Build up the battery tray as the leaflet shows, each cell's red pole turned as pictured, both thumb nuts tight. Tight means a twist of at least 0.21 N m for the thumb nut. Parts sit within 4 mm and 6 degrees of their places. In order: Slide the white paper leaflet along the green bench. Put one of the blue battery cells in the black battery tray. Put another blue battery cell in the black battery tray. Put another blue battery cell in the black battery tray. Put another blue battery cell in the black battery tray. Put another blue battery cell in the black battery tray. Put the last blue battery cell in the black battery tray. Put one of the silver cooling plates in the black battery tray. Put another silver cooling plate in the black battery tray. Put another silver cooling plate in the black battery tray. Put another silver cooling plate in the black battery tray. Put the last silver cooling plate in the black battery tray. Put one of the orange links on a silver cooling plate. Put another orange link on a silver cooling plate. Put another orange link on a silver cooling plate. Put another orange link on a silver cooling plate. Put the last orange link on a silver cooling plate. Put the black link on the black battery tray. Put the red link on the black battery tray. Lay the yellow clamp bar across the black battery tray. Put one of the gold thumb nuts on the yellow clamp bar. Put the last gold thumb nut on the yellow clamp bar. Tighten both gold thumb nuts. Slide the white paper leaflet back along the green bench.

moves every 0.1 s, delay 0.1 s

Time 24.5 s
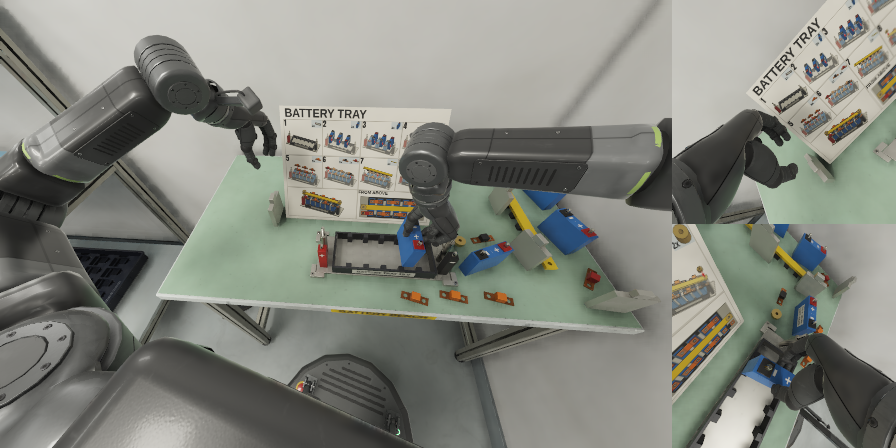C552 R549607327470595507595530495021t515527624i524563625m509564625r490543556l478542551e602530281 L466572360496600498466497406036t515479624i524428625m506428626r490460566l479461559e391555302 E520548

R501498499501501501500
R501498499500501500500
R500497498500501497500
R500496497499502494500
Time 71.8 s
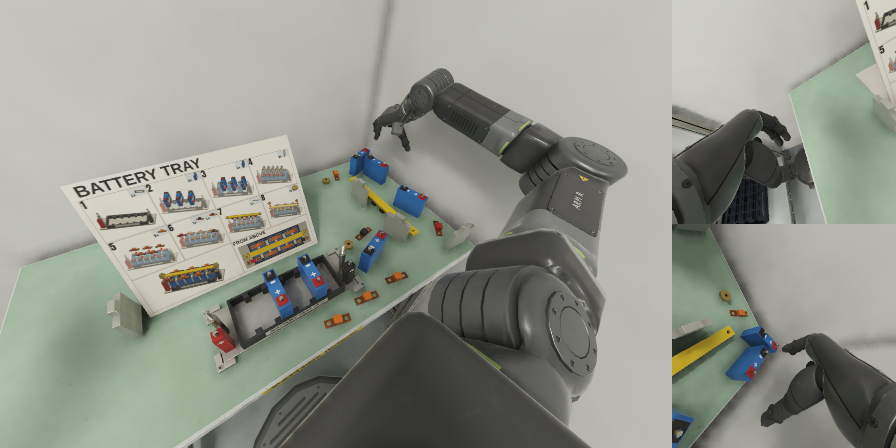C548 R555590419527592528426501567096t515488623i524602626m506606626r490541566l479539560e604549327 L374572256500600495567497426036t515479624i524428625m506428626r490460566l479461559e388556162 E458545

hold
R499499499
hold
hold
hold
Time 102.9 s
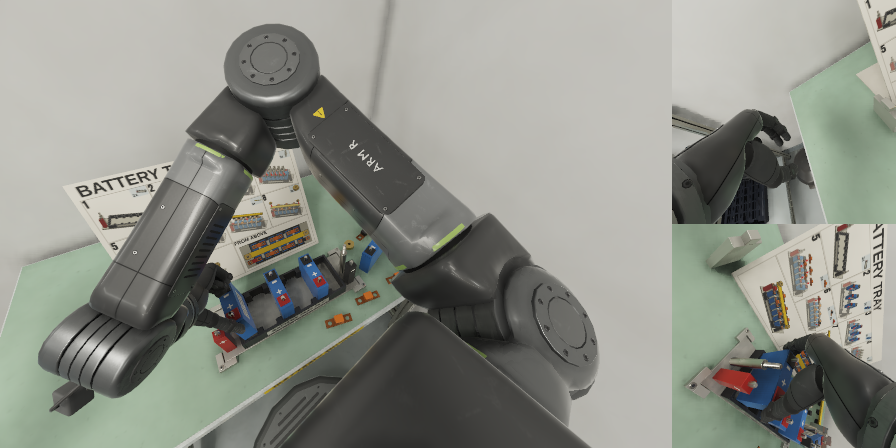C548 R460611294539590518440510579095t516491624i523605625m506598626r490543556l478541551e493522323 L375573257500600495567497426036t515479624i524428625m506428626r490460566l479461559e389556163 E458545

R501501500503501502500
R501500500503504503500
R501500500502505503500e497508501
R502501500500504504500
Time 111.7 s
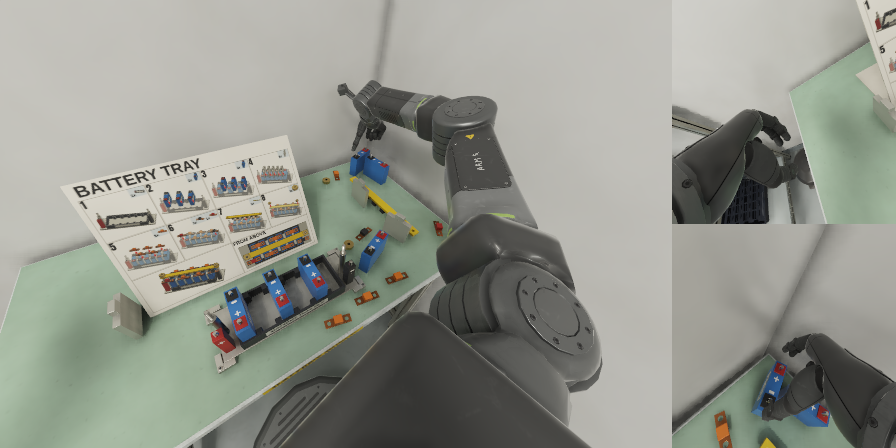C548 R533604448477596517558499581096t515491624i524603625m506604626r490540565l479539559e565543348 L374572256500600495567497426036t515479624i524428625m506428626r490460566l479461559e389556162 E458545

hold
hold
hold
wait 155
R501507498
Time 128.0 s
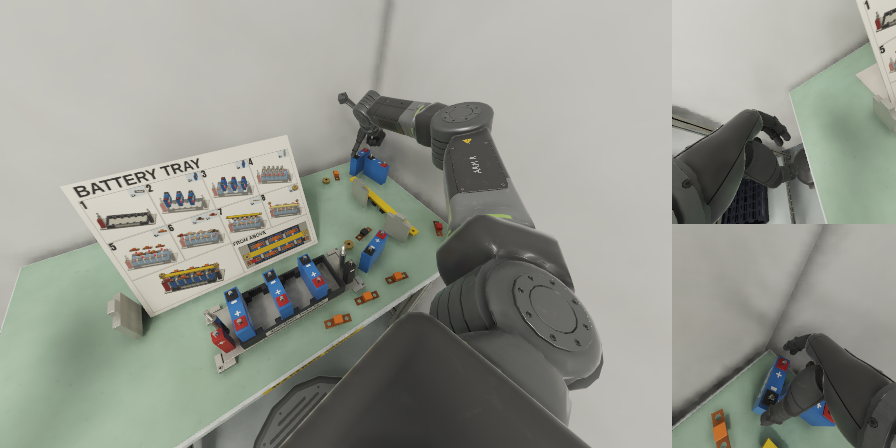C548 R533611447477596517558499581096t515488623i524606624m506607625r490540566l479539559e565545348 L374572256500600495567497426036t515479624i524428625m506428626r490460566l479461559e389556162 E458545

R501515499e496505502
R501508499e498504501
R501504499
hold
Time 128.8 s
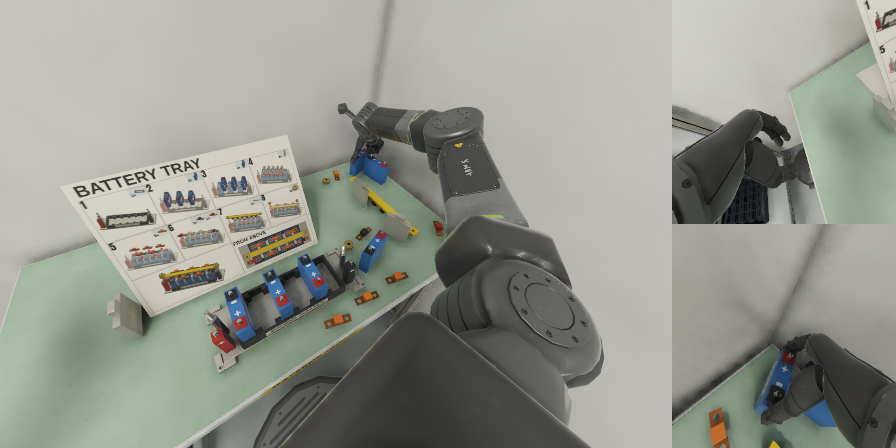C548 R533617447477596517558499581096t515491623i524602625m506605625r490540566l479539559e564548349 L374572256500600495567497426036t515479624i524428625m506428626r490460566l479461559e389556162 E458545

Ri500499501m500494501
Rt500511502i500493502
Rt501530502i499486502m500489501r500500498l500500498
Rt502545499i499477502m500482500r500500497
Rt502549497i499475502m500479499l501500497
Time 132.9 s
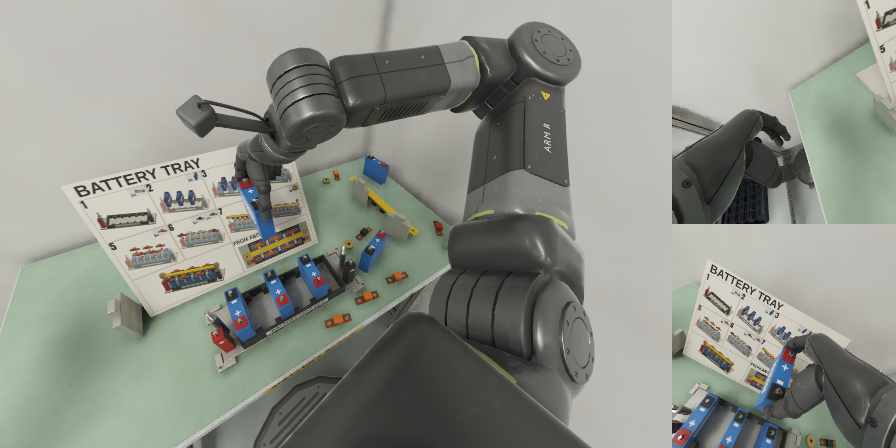C548 R469571323477596484441499581090t515496624i523602624m506601625r490542556l478542551e571520341 L374572256500600495567497426036t515479624i524428625m506428626r490460566l479461559e389556162 E458545

R473505456500487501500e460485501
R474506460500488501500e460487499
R478509465500490500500
R482512471499492500500
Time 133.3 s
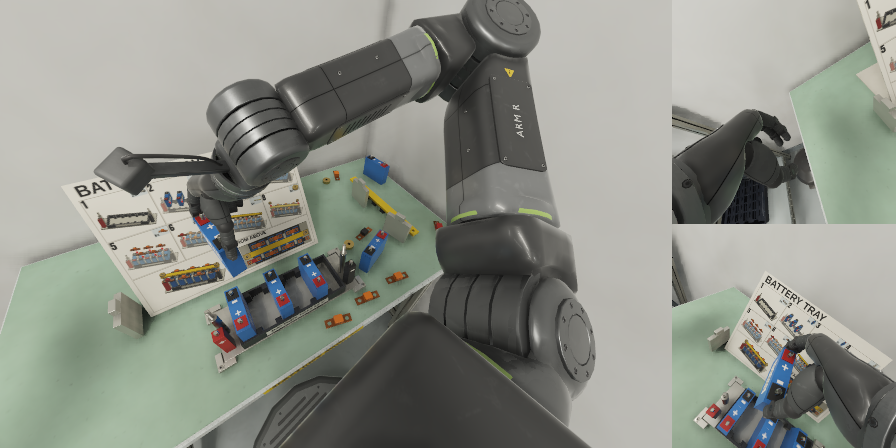C548 R458574305480596480427499569090t515496624i523602624m506601625r490542556l478542551e554513341 L374572256500600495567497426036t515479624i524428625m506428626r490460566l479461559e389556162 E458545

R489516481499494501500
R495516490
R500510497t502544497i499472502r500501500
R501502499
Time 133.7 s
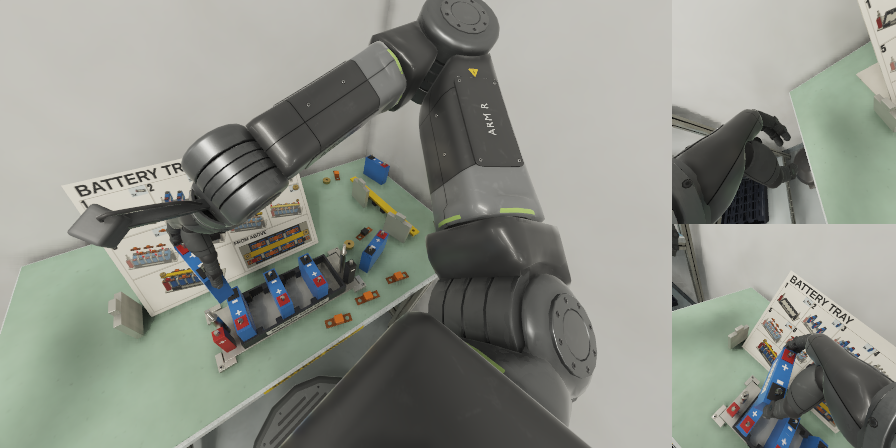C548 R453581297482596478423500564090t515496624i523602624m506601625r490542556l478542551e543514342 L374573256500600495567497426036t515479624i524428625m506428626r490460566l479461559e389556162 E458545

hold
hold
hold
hold
R502498502
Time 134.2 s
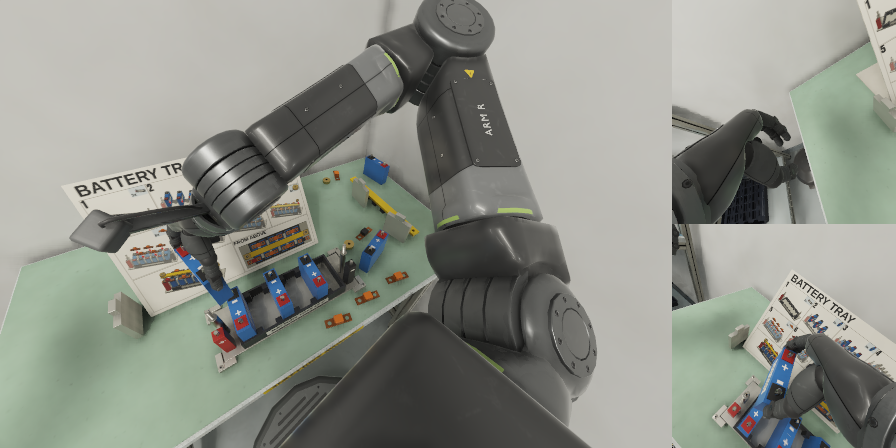C548 R453582297481596478423499564090t515496624i524601625m506601625r490543556l478542551e542514342 L374572256500600495567497426036t515479624i524428625m506428626r490460566l479461559e389556162 E458545

R503499502
hold
hold
hold
B500500497
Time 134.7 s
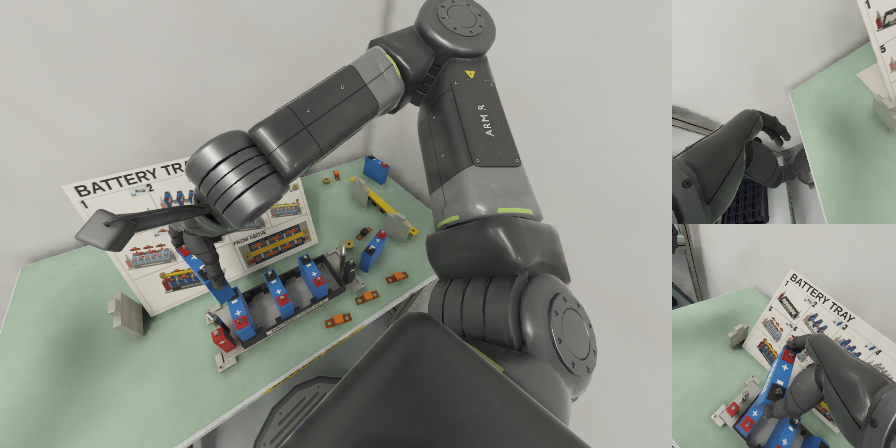C548 R454582297481596478423499564090t515496624i524601625m506601625r490543556l478542551e542515342 L374572256500600495567497426036t515479624i524428625m506428626r490460566l479461559e389556162 E458545

B498498486
R502498501 B494495469
B491492453
B489491442
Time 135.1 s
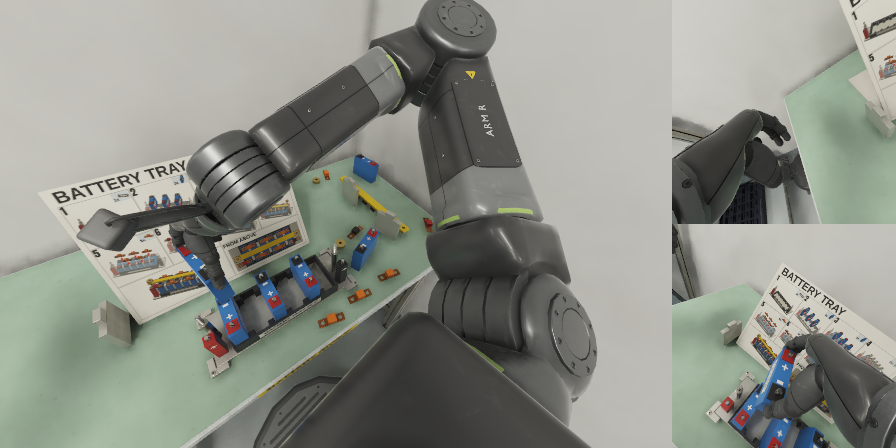C548 R454582298482596478423500564090t515496624i524601625m506601625r490543556l478542551e541515343 L375573256500600496567496426036t515479624i524428625m506428626r490460566l479461559e391556160 E458545

B488491437
B489491439
B491492447
B493494460
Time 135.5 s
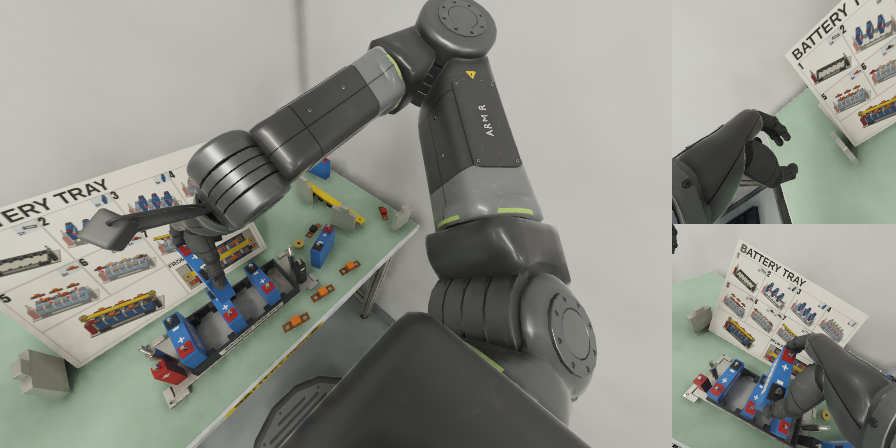C548 R454582297481596478423499564090t515496624i524601625m506601625r490543556l478542551e539515343 L374572256500600495567497426036t515479624i524428625m506428626r490460566l479461559e389556160 E458545

B496497477
hold
hold
hold
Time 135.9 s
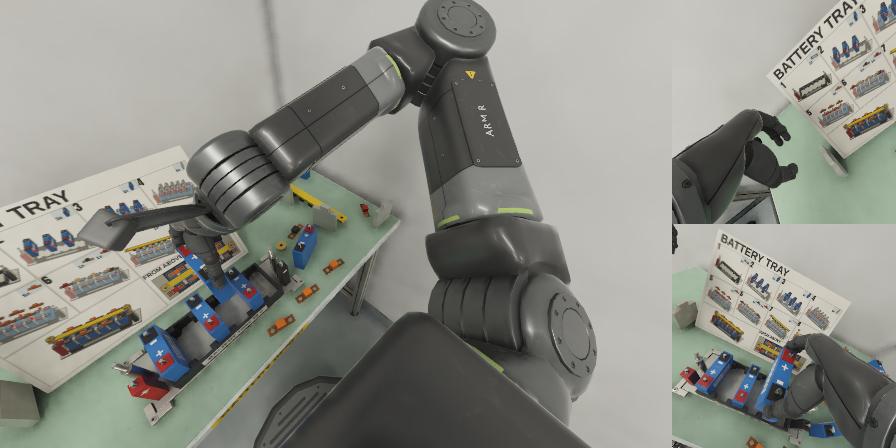C548 R454582297481596478423499564090t515496624i524601625m506601625r490543556l478542551e542515342 L374572256500600495567497426036t515479624i524428625m506428626r490460566l479461559e388556162 E458545

hold
hold
hold
R502508500
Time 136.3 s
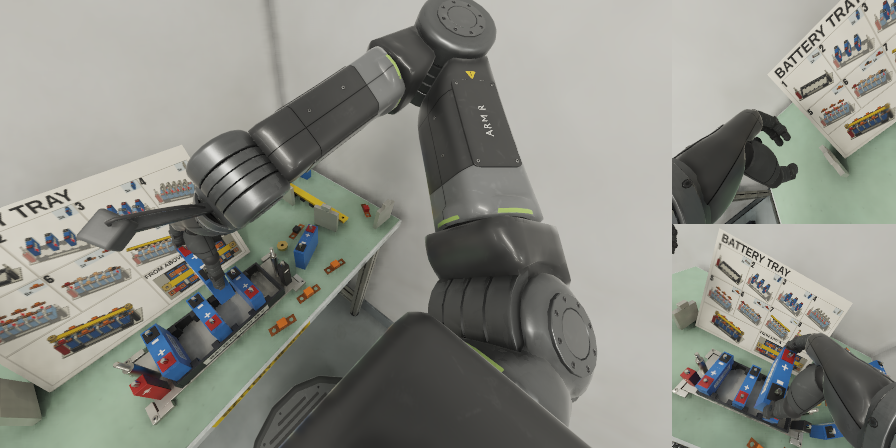C548 R454582297481596478423499564090t515496624i524601625m506601625r490543556l478542551e543515342 L374572256500600495567497426036t515479624i524428625m506428626r490460566l479461559e389556162 E458545

R501520500
R501532501
R500535501
R501535500e487521506
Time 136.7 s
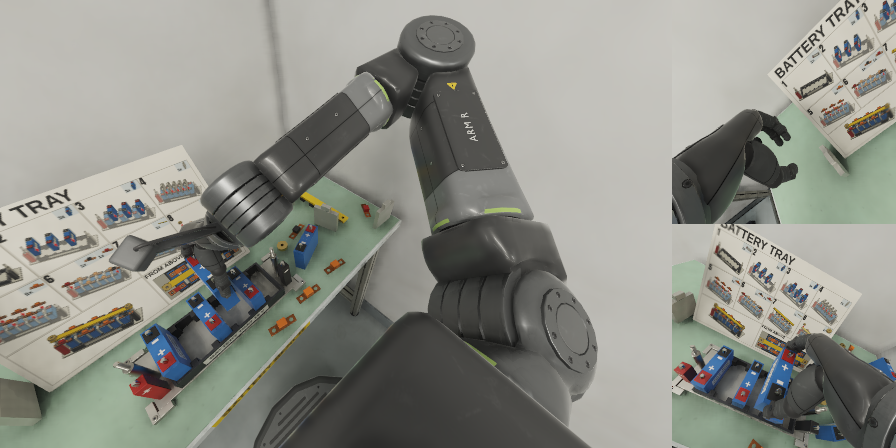C548 R454592298481596478423500564090t515496624i524601625m506601625r490543556l478542551e540520344 L374572256500600495567497426036t515479624i524428625m506428626r490460566l479461559e389556162 E458545

R501530499e489518505
R501522499e491514503
R501516500e495510503
R501509500
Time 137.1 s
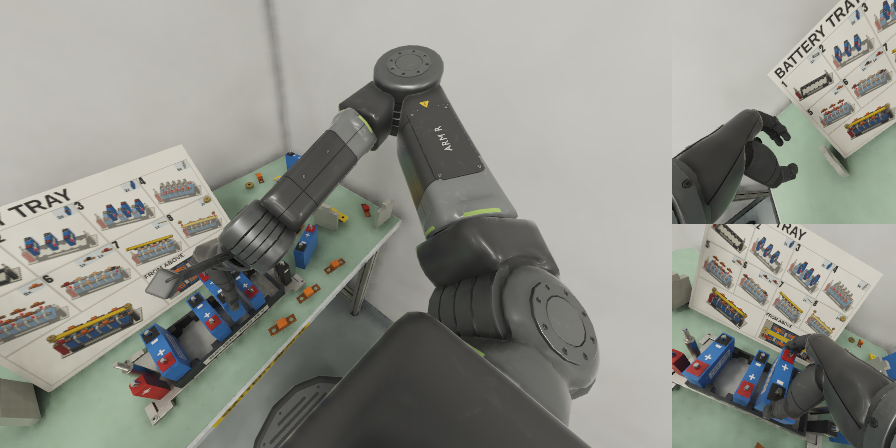C548 R453605297481596478423499564090t515496624i524601625m506601625r490543556l478542551e535528346 L374572256500600495567497426036t515479624i524428625m506428626r490460566l479461559e389556162 E458545

R501503500
R501499500
hold
hold
hold
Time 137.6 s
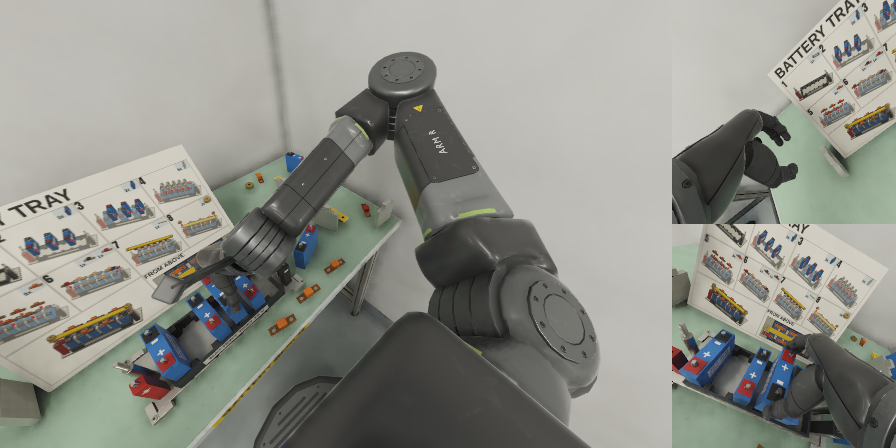C548 R453607297481596478423499564090t515496624i524601625m506601625r490543556l478542551e534530347 L374572256500600495567497426036t515479624i524428625m506428626r490460566l479461559e389556162 E458545

R502499501496500499500
R503500502492500499500
R503502504491500500500
R503502505492501501500
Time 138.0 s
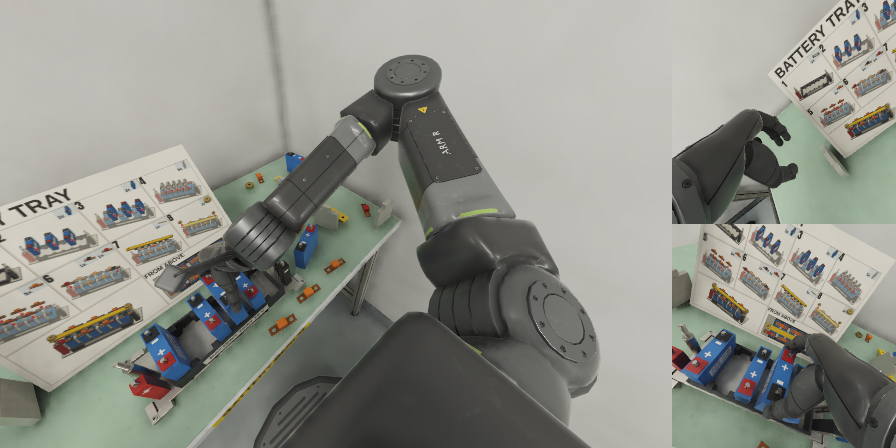C548 R454607298482594471423505564090t515496624i524601625m506601625r490543556l478542551e536530347 L374572256500600495567497426036t515479624i524428625m506428626r490460566l479461559e389556162 E458545

R503501505495503501500
R502500504498505500500
R501499504500504500500
R500499503501502500500
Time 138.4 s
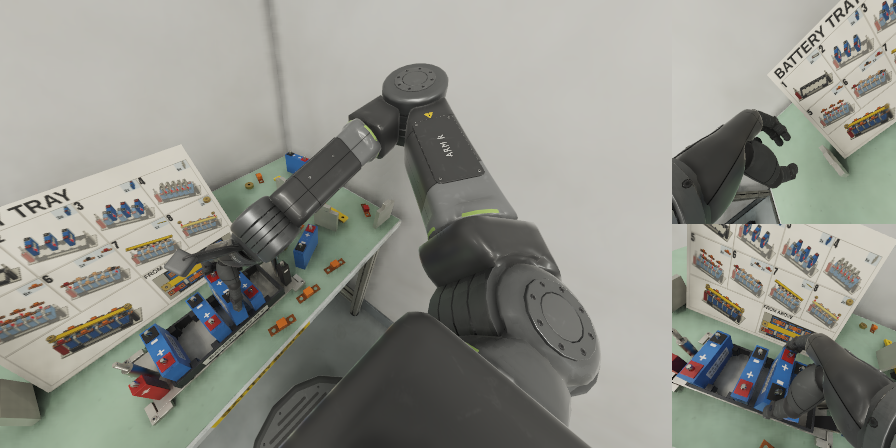C548 R454608299481592467426508567090t515496624i524601625m506601625r490543556l478542551e540533348 L374572256500600495567497426036t515479624i524428625m506428626r490460566l479461559e389556162 E458545

R500500502501501501500
R501501500502499502500
R502501501503497502500
R502501501503495502500
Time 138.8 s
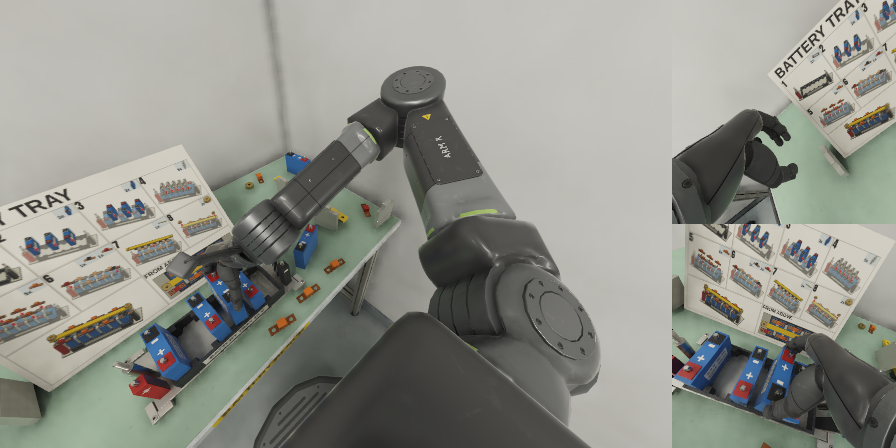C548 R453609299479593468425506566090t515496624i524601625m506601625r490543556l478542551e540534349 L374572256500600495567497426036t515479624i524428625m506428626r490460566l479461559e389556162 E458545

R502502499504496501500
R501503497505498499500
R500503495506500498500
R500504493507501498500
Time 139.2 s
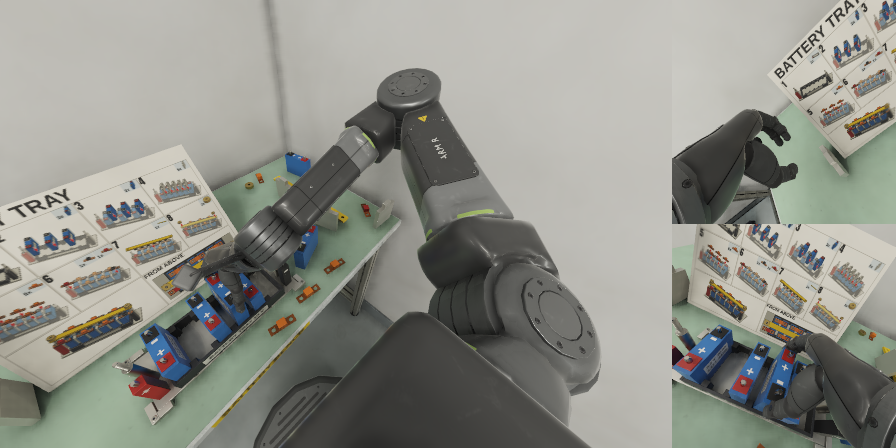C548 R454611299481594473423503563090t515496624i524601625m506601625r490543556l478542551e539535349 L374572256500600495567497426036t515479624i524428625m506428626r490460566l479461559e389556162 E458545

R501502495
R501500498e494496498
hold
R502498500
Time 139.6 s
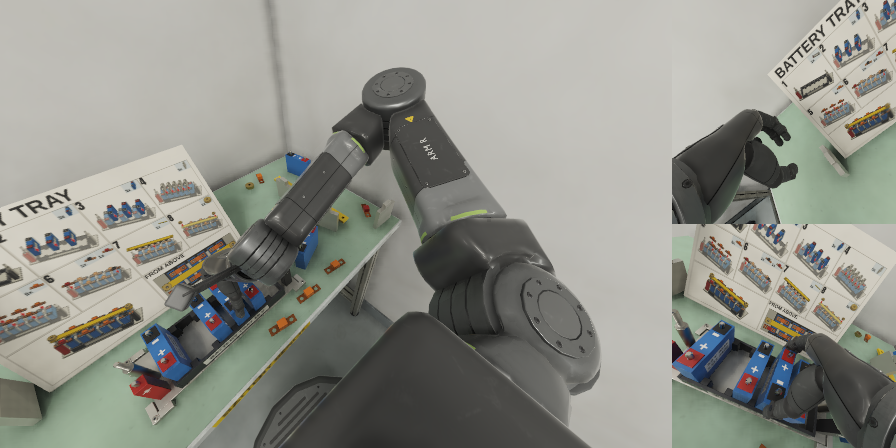C548 R454613298482596478423500564090t515496624i524601625m506601625r490543556l478542551e533535348 L374573256500600495567497426036t515479624i524428625m506428626r490460566l479461559e389556162 E458545

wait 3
Rt503544497i498471502
hold
R502498499
hold
hold
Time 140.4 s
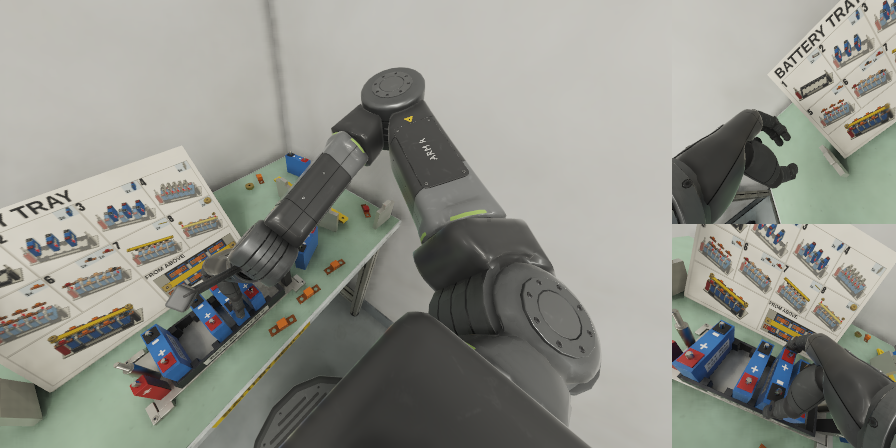C548 R454613298482596478423500564090t515496624i523601625m506601625r490543556l478542551e533535348 L374573256500600495567497426036t515479624i524428625m506428626r490460566l479461559e389556162 E458545

R502502499
R502505499
R502506500
R503505500t502533500i499478502m499482500
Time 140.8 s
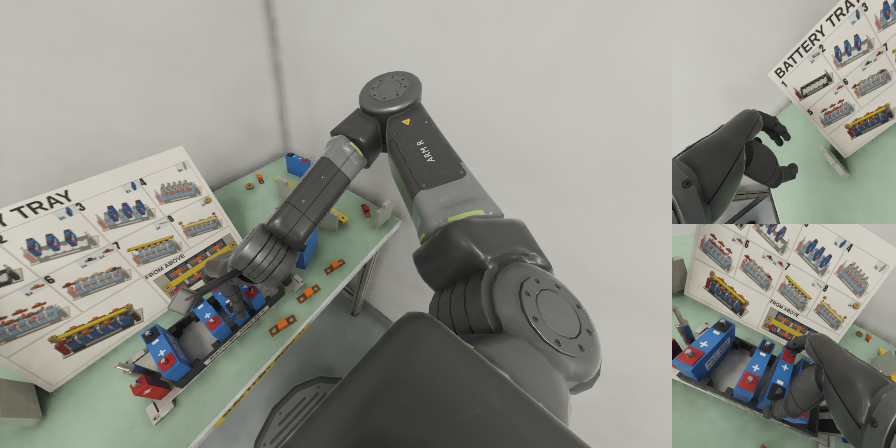C548 R454615297482596478423500564090t515496624i523601624m506601625r490543556l478542551e532536348 L374573256500600495567497426036t515479624i524428625m506428626r490460566l479461559e389556162 E458545

Rt501511501i500493501m500494500
R503500500t500499500i500501500m500501500
R502499500m500501500
R501498500t500498500i499501501m500501501
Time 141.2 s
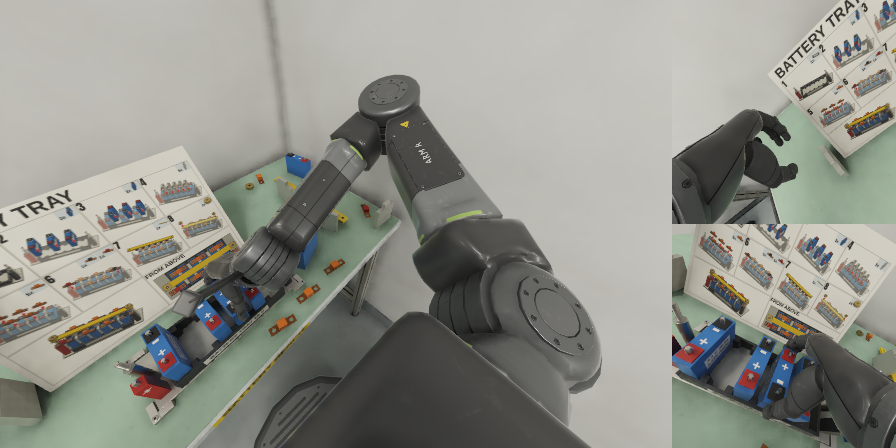C548 R454616298482596478423500564094t515495624i524604624m506604625r490543556l478542551e532537348 L374573256500600495567497426036t515479624i524428625m506428626r490460566l479461559e389556162 E458545

R501497500t500498500m500501500
R502493500t500495499i499503499m500502500r500499501l500499501
R502483500t500494499i500501500r500500503
R502473501500501500500t500496499r500498506l501498505e505478495
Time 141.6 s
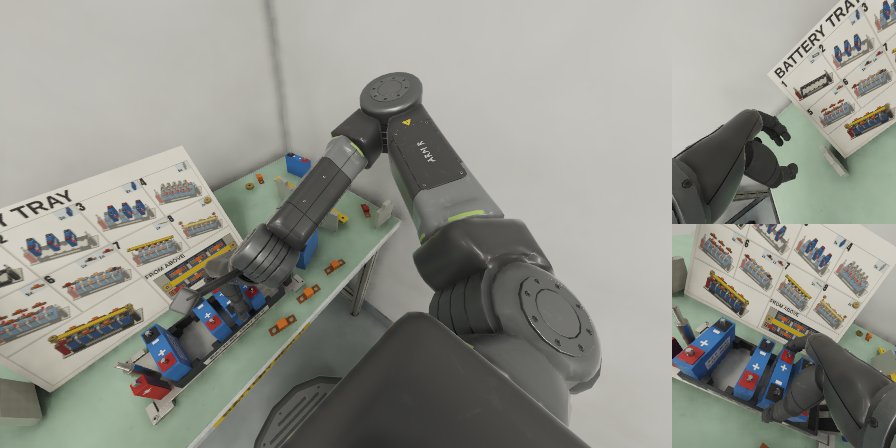C548 R454614297482596478423501564096t515491623i523607624m506606625r490543557l478541551e532536348 L374573256500600495567497426036t515479624i524428625m506428626r490460566l479461559e389556162 E458545

R507470507501506499500i501499501r500499504l501499504
R514474514502512498500r500497504l501498504
R519483519502516498500r500498503l500500504
R521490521503517497500r500499503l500500504
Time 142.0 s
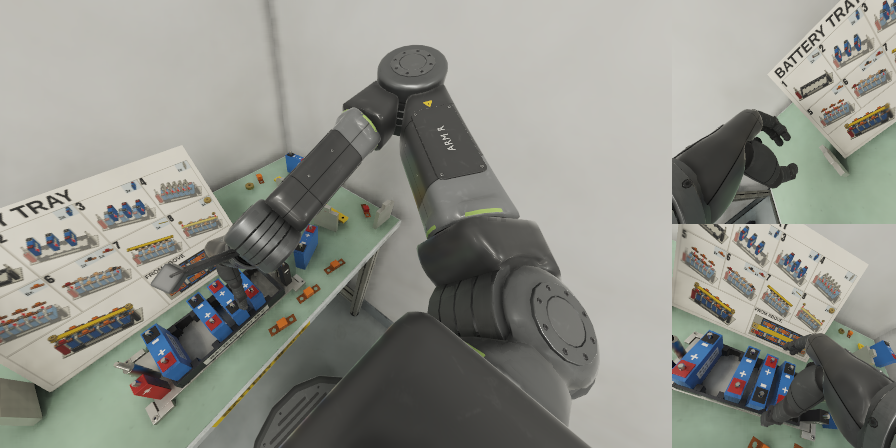C548 R457603302481596482431500572096t515488623i524605625m506606625r490540562l479539556e536527347 L374573256500600496567497426036t515479624i524428625m506428626r490460566l479461559e389556162 E458545

R522494522503518497500
R521496521502518497500r500500502e508493498
R520497522502518496500r500500502e507493498
R519497521502518496500e505494498
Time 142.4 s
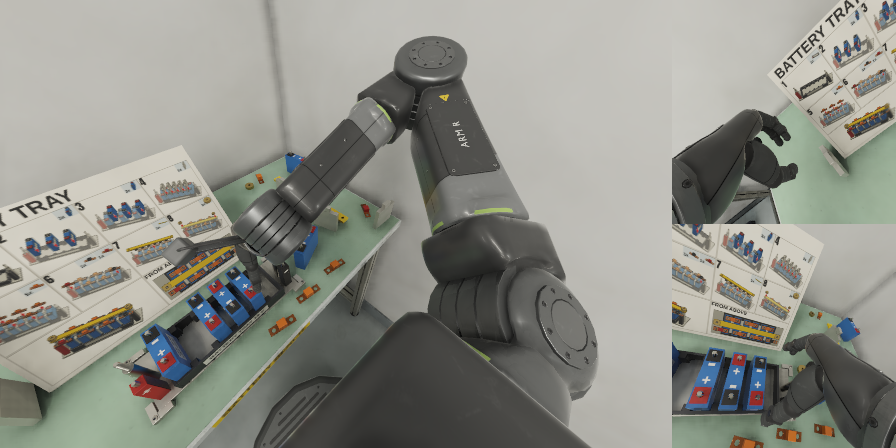C548 R465601312481598489452500588096t515488623i524604625m506606625r490540565l479539560e541525346 L374573256500600495567497426036t515479624i524428625m506428626r490460566l479461559e389556162 E458545

R519497521502518496500e506495499
R520497521501519496500
R521497522501519496500
R521497522501518496500
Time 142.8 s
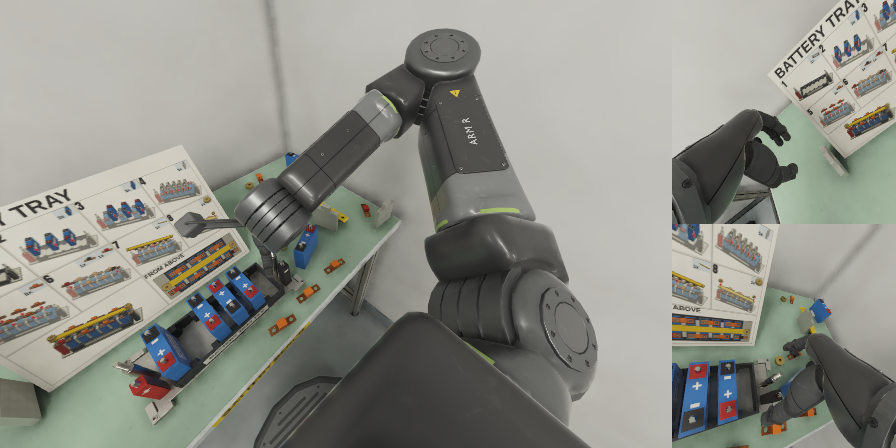C548 R473600321485599496477501597096t515488623i524604625m506606625r490540566l479539560e545523346 L374572256500600495567497426036t515479624i524428625m506428626r490460566l479461559e389556162 E458545

R521497522501518496500
R520497522501518496500
R520497522500518496500e510498499
R520499521500518496500e509497499
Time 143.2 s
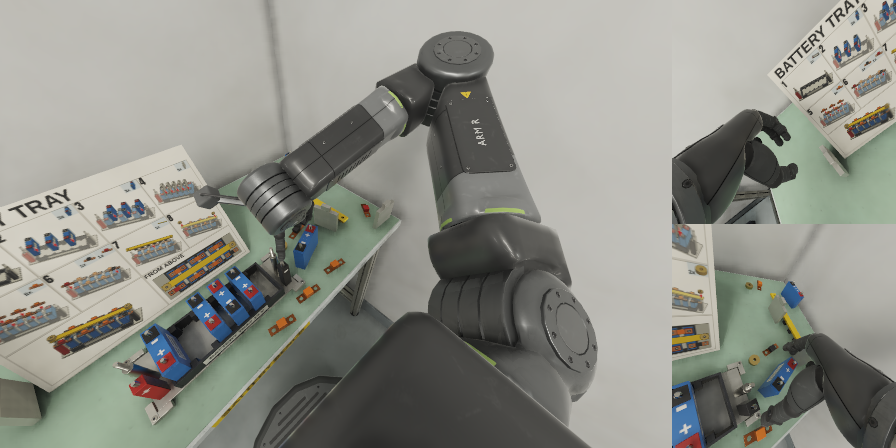C548 R482599332490599500503500600096t515488623i524604625m506606625r490540566l479539560e549523346 L374572256500600495567497426036t515479624i524428625m506428626r490460566l479461559e389556162 E458545

R520501520500517497500
R517505517500515497500
R511510511500510498500
R506514506500505499500
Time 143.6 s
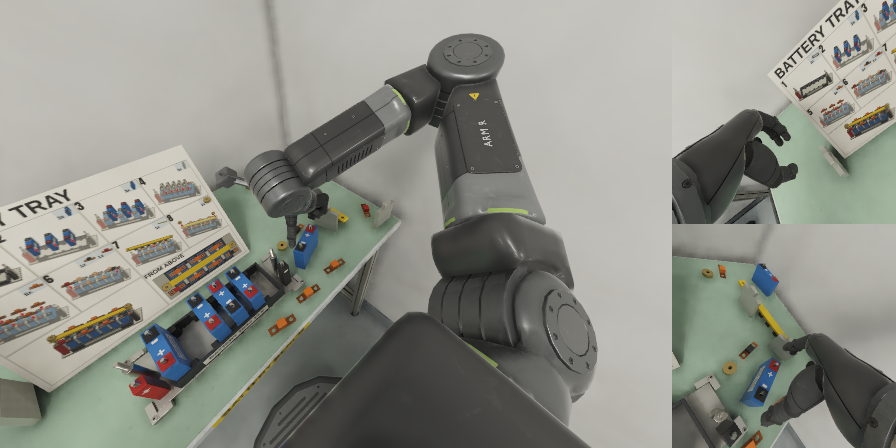C548 R489601340494600501526500596096t515488623i524604625m506606625r490540566l479539560e553524346 L374572256500600495567497426036t515479624i524428625m506428626r490460566l479461559e389556162 E458545

R503511502
R502506500
hold
hold
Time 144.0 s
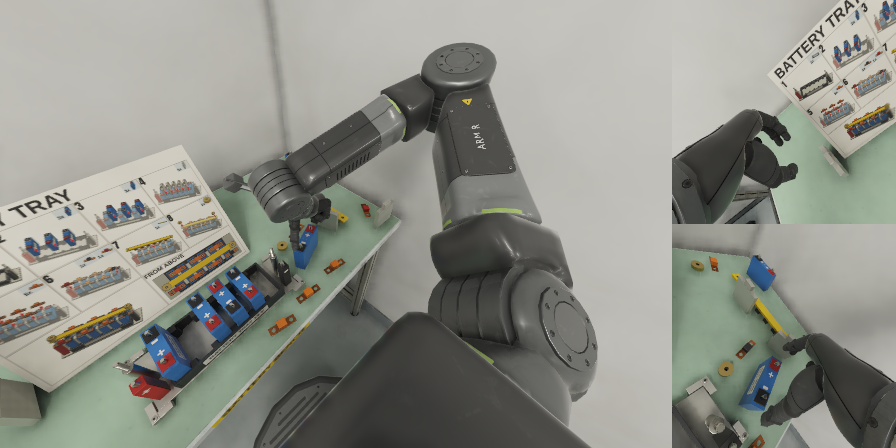C548 R490605341495600501529500596096t515488623i524604625m506606625r490540566l479539560e553526347 L374572256500600495567497426036t515479624i524428625m506428626r490460566l479461559e389556162 E458545

hold
hold
hold
R500499500
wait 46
R500508501
R500516501500500499500
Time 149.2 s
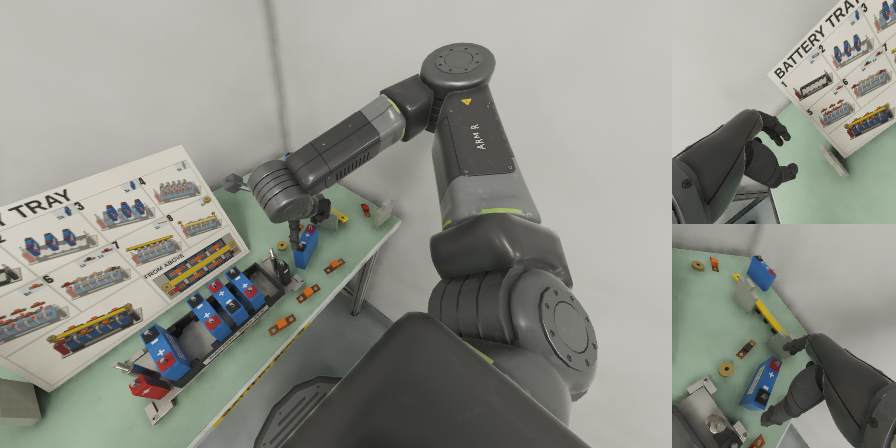C548 R490605341495600501528500596096t515488623i524604625m506606625r490540566l479539560e552526347 L374572256500600495567497426036t515479624i524428625m506428626r490460566l479461559e389556162 E458545

R500520501
R500520501
R501519500e493507502
R501515499
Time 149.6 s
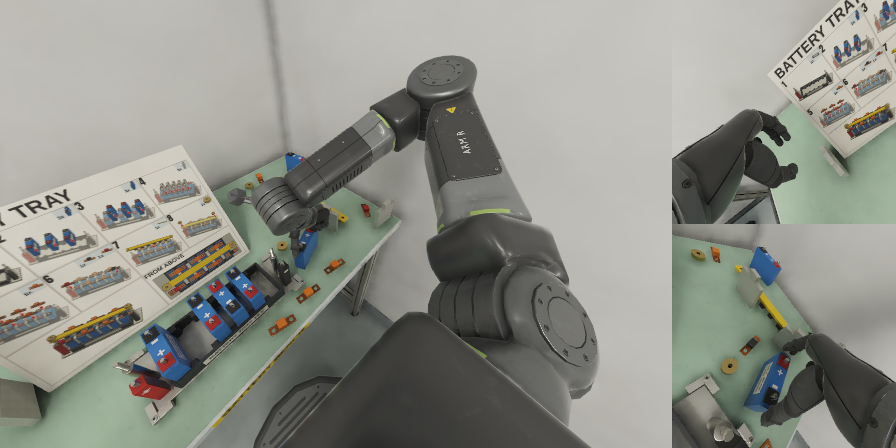C548 R490614341496600501528500596096t515488623i524604625m506606625r490540566l479539560e550530348 L374572256500600495567497426036t515479624i524428625m506428626r490460566l479461559e389556162 E458545

R501508499
R501503500
R501501500
hold
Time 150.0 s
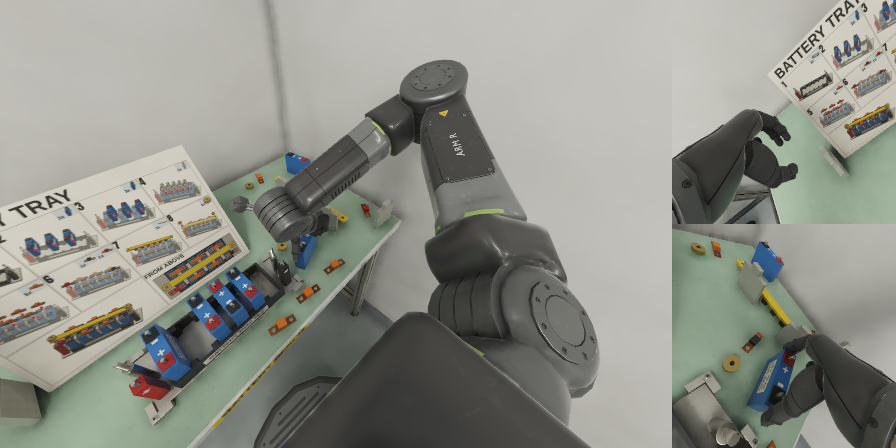C548 R490617341496600501528500596096t515488623i524605625m506606625r490540566l479539560e548532348 L374572256500600495567497426036t515479624i524428625m506428626r490460566l479461559e389556162 E458545

hold
Rt500509501i500499500m500497500
Rt500511501m500494500
Rt500510501
Rt500503501m500494500
Rt500511502i500496502m500496501r500501499
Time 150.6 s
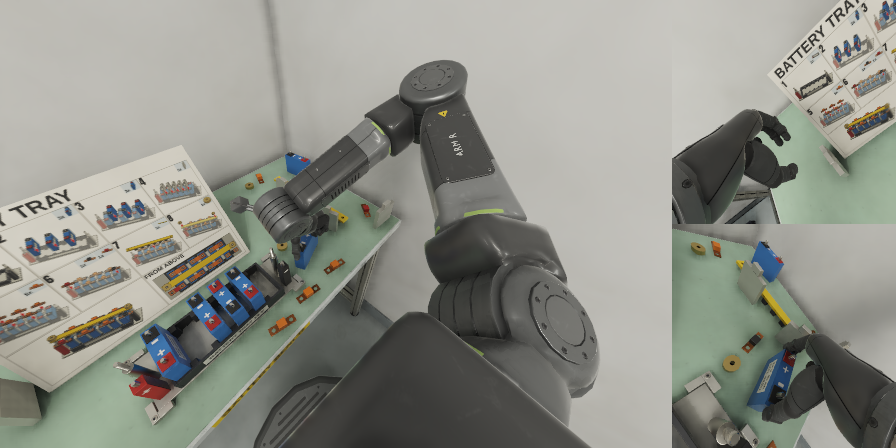C548 R490617341496600502528499596095t515494623i524605624m506602625r490540566l479539560e548532349 L374572256500600495567497426036t515479624i524428625m506428626r490460566l479461559e389556162 E458545

Rt501528502i499488504m500489501r500501498l500500498
Rt502544498i499481504m500482500r500500497
Rt502548496i499478504m499478499r500500497l501500497
Rm499477499r500500497
Rr500500497l501501498
